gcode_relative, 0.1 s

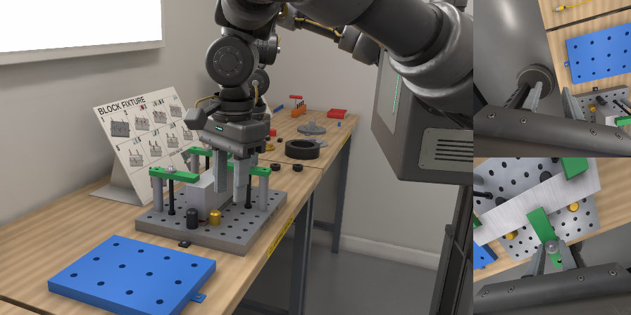R 424 -128 157, 0 -1 -100, -42 -91 1, 27. L 410 260 242, 0 0 -100, 76 -65 0, 39. Base. Camera 302 903 514, 14 -94 -32, -99 -16 3

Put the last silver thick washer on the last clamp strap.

T1 G91 G1 X0.0 Y0.0 Z0.0 A0.0 B0.0 C0.0 S38.8
